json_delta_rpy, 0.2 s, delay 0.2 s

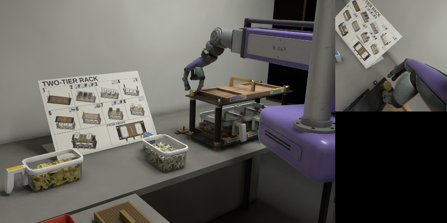R 624 238 1014, 1 -1 -100, 78 63 0, 37, tips 15 22 122, 24 73 123, 6 74 123, -9 31 78, -18 32 70. Base. Camera -608 609 1274, 94 -20 -27, -21 -98 0

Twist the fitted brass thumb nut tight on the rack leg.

{"arm": {"position": {"x": 2.0, "y": 0.8, "z": -11.7}, "grip": 0.42}}
